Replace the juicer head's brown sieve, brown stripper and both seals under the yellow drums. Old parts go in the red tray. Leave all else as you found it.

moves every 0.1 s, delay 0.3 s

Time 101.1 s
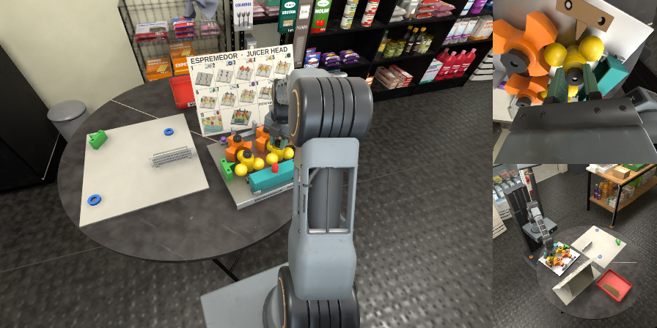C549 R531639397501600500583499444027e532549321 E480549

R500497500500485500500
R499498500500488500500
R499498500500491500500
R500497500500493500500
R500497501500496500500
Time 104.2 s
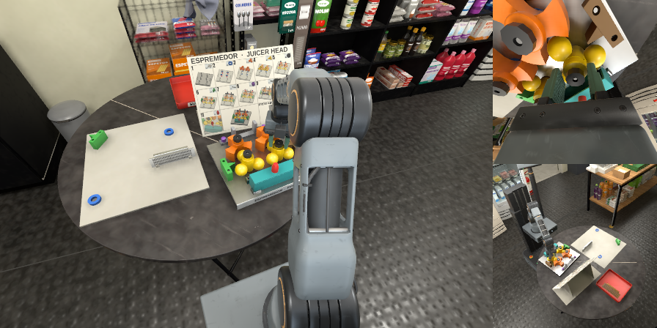C549 R531638397501600500598499479039e532549322 E480549

hold
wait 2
R500500500500522500500
R500501500500545500500
R499501500500555500500
R499500500500555500500
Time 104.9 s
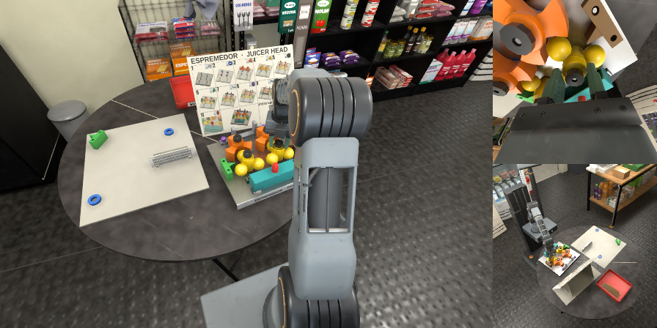C549 R531639397501600500598499479039e532549322 E480549

R499499500500555500500
R500499500500555500500
R500499500500555500500
R500500500500555500500
R500500500500556500500
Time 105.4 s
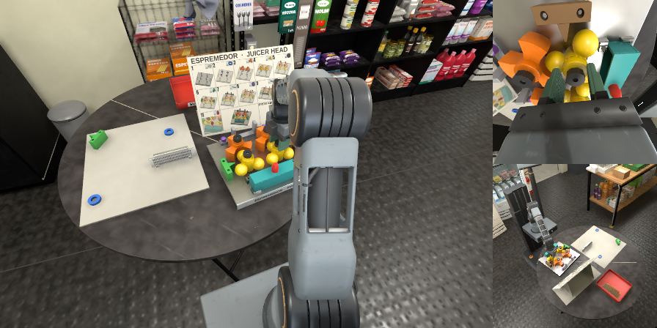C549 R531639398501600499542499409039e532549322 E480549

R500500500500556500500
R500500500500555500500
R500500500500555500500
R500500500500555500500
R500499500500555500500
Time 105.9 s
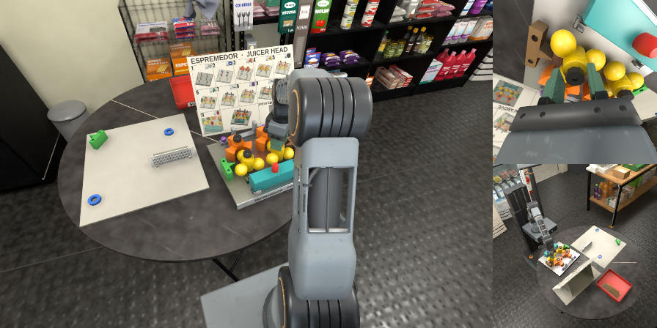C549 R532639398500600499446499416039e532549322 E480549

R500499500500555500500
R500500500500555500500
R500500500500555500500
R500500500500556500500
R500500500500556500500
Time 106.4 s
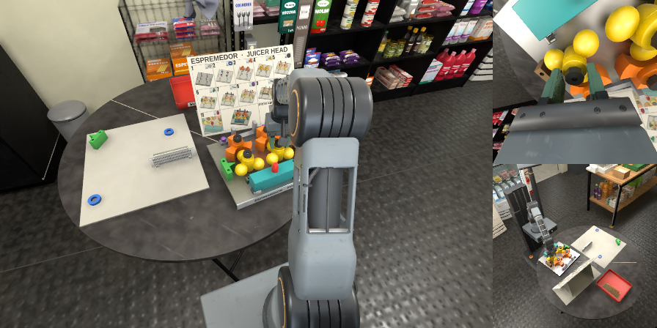C549 R532638398500600500400500501039e532549322 E480549

R500500500500555500500
R500500500500555500500
R500500500500555500500
R500500500500555500500
R500500500500555500500
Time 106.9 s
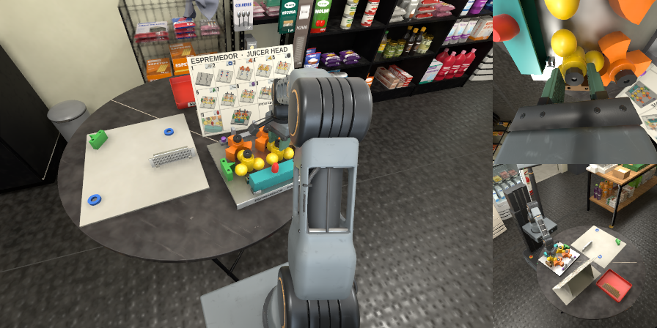C549 R532638397500600500448500585039e532549322 E480549

R500500500500555500500
R500500500500556500500
R500500500500556500500
R499500500500551500500
R499500500500532500500
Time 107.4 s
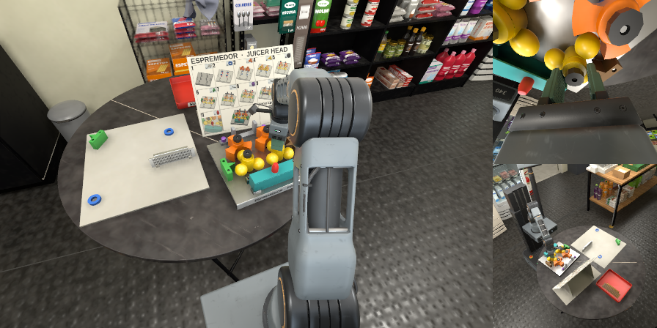C549 R531639397500600500544500590039e532549322 E480549

R500500500500513500500
hold
hold
R500500500500499500461
hold
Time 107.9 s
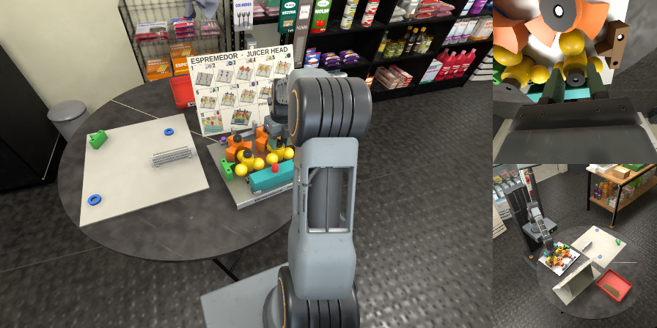C549 R531639397500600500592500540039e532549322 E480549

hold
hold
hold
hold
hold
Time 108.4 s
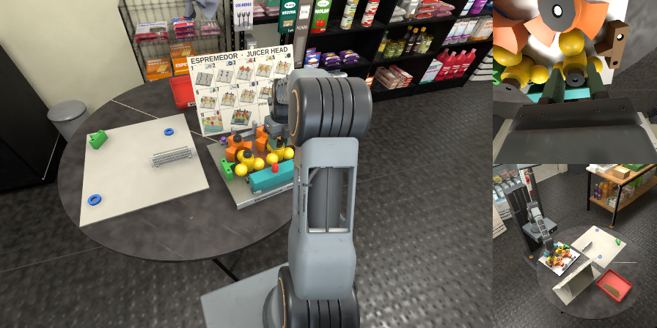C549 R531639397500600500592500540039e532549322 E480549

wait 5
R499500500
hold
hold
R499499500
R498498500500497500500
R498498500500483500500
R498498500500467500500
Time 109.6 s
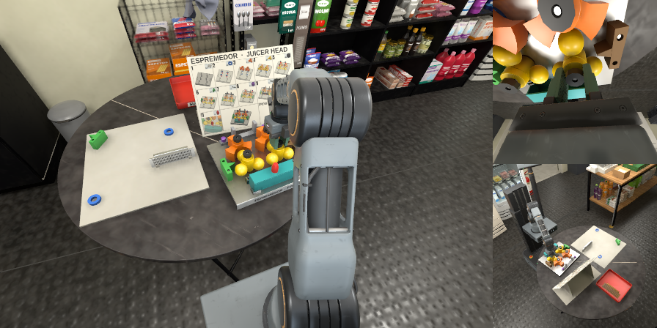C549 R531639397500600500591500540028e532549322 E480549

R499498500501458500500
R499498500501459500500
R500498500500474500500
R500498500500490500500
hold
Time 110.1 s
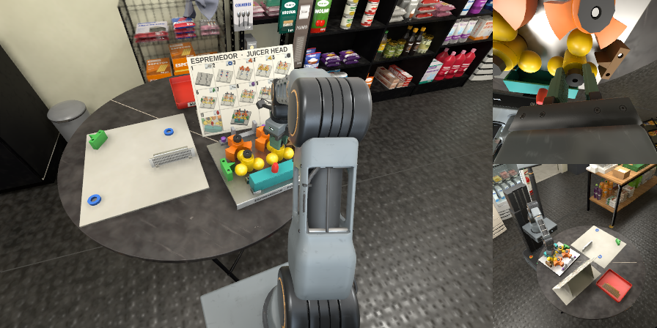C549 R531639397500600501563499578027e531549322 E480549

hold
R500498500500477500500
R501498500500454500500
R501499500500445500500
R500499501500445500500
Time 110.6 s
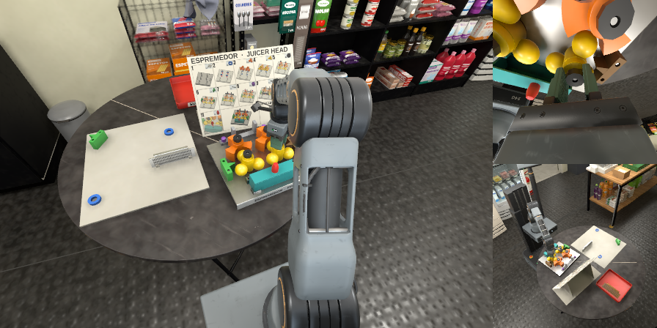C549 R531639397500600500548499588027e531549322 E480549

R500498501500444500500
R500498501500443500500
R501498501500444500500
R501498502500448500500
R500498502500466500500
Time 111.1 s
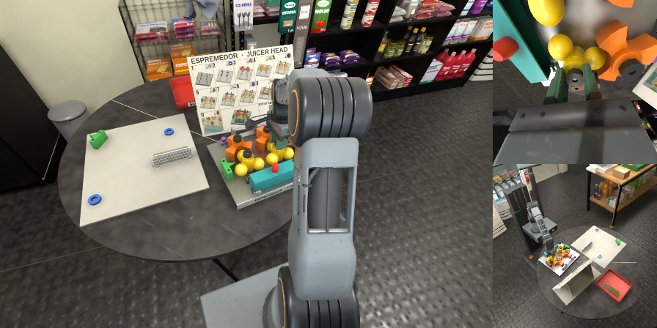C549 R532638397500600500452500588027e531549322 E480549

hold
hold
hold
R500498502500478500500
R500498502500455500500
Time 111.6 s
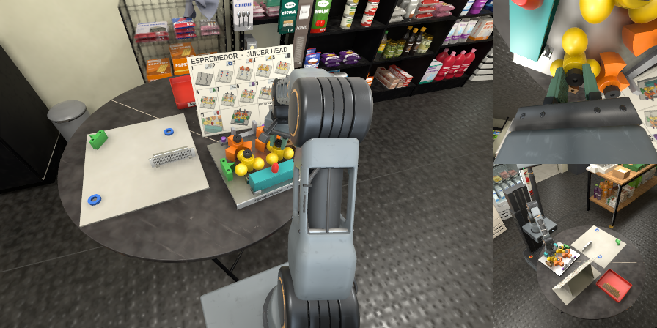C549 R532638397499600500410499544027e532549322 E480549

R499498502500444500500
R499498502500444500500
R499498502500444500500
R499498502500444500500
R499499502501443500500
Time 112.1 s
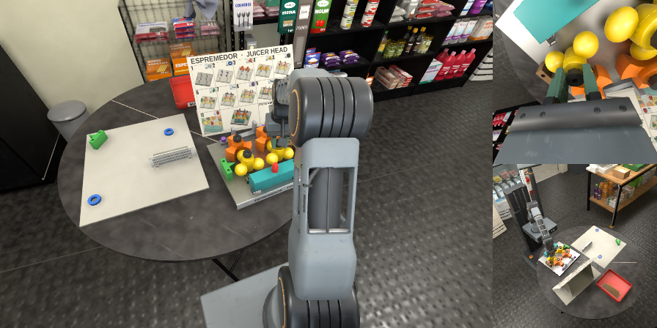C549 R532638397499600499401499483027e532549322 E480549

R498499502501447500500
R498499502500467500500
R498499501500487500500
hold
hold
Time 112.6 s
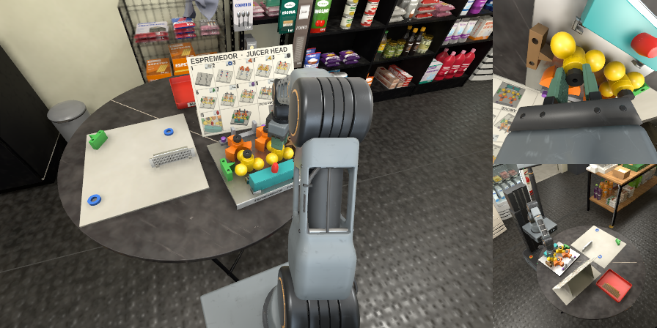C549 R532638398500600499458499409027e532549322 E480549

R497499501500478500500
R497498501500455501500
R496499501500445501500
R496499501500444501500
R496499501500444501500
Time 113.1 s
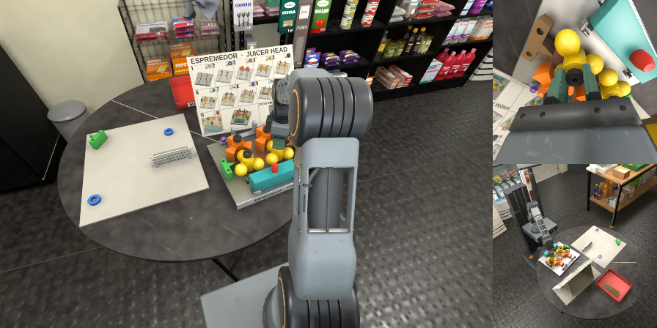C549 R532638398501600499483499401027e531549322 E480549

R496499500500444501500
R496499500500444501500
R497499499500447501500
R497499499500466500500
hold
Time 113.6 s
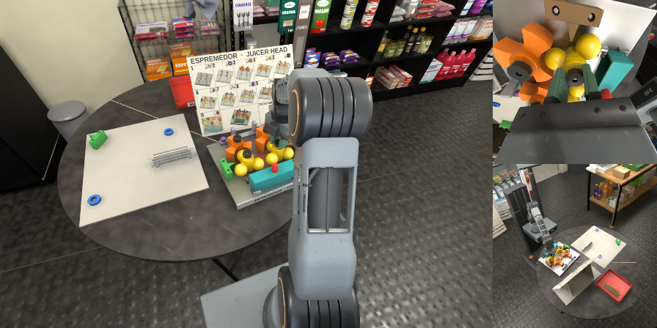C549 R531638398501600500575499434027e531549322 E480549

hold
hold
R498498499
hold
R498497499
hold
hold
R499498500
R500499500
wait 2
R500500500500500501515
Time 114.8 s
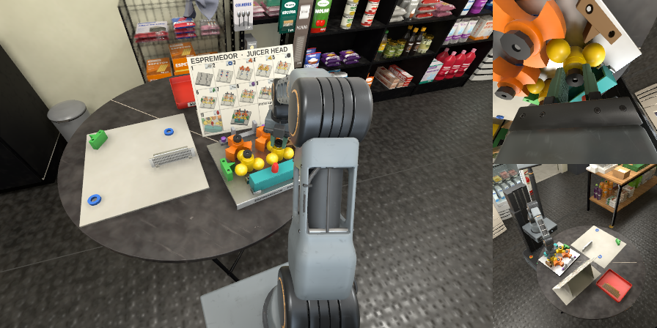C549 R531638397501600501595499469027e532549322 E480549

R500500500500500501512
hold
hold
hold
hold
hold
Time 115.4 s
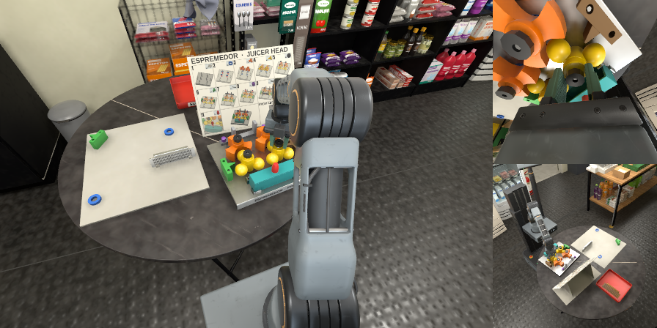C549 R531638398501600501595500469037e532549322 E480549

hold
R500500500500522500500
R500500500500545500500
R500500499499555500500
R500500499499556500500
R500500500500556500500
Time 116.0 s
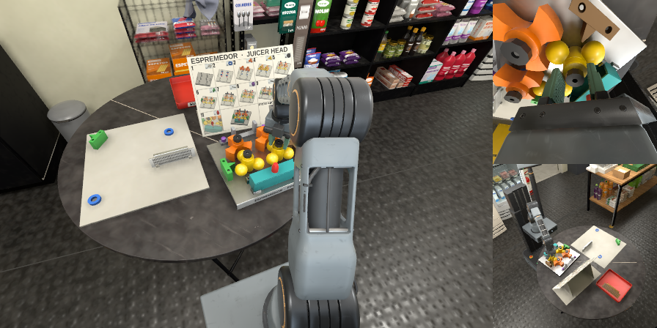C549 R531638398500600500586500449039e532549322 E480549

R500500500500556500500
R500500500500556500500
R500500500500556500500
R500499500500556500500
R499499500500556500500
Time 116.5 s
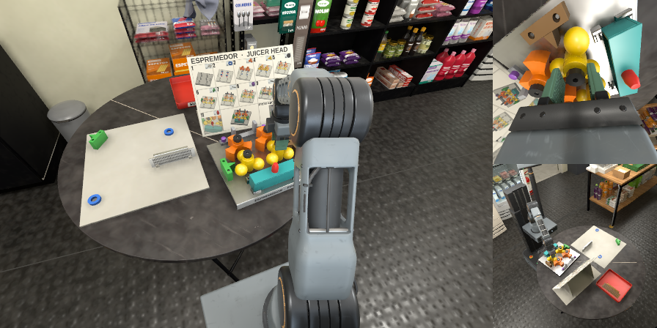C549 R532638398500600500502500400039e532549322 E480549

R500500500500556500500
R500501500500556500500
R501500500500556500500
R500500499500556500500
R500500499500556500500
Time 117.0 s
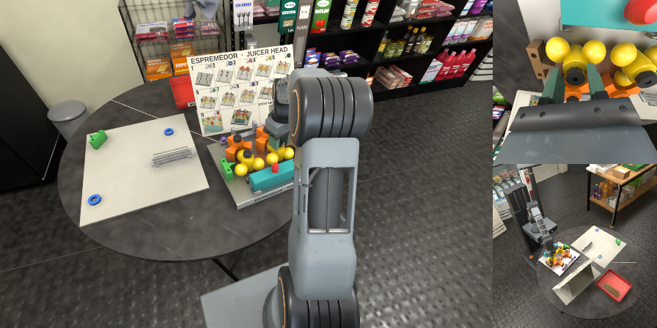C549 R532638398500600500416500446039e532549322 E480549

R500500500500556500500
R500500501500556501500
R500500500500556501500
R500500500500556500500
R500500500500556500500
